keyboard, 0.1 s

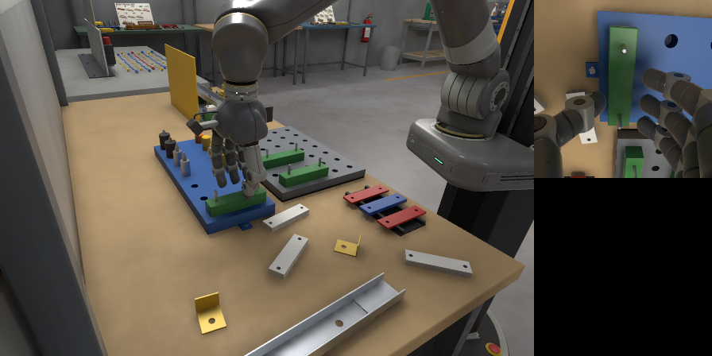R -44 337 594, -1 100 4, -51 -4 86, 36, tips 0 -31 176, 30 28 178, 0 28 178, -30 29 178. Base. Camera 1282, 1 48 87, 100 -3 0

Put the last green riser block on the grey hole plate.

> a1 f9 s1 x1
